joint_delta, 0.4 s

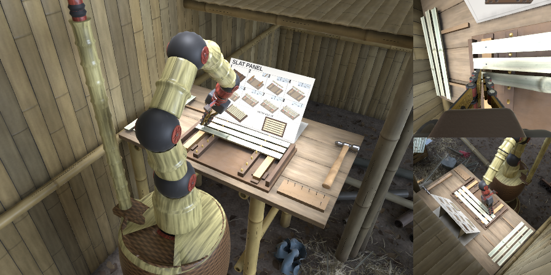R joints -9 -14 57 90 38 45 -17, 506 196 864, 7 46 -89, -1 -89 -46, 3. Torso joints 75. Base. Camera -522 -485 1713, 66 44 -61, 54 -84 -2

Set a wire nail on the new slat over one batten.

R534498540492595520396498 B500500500
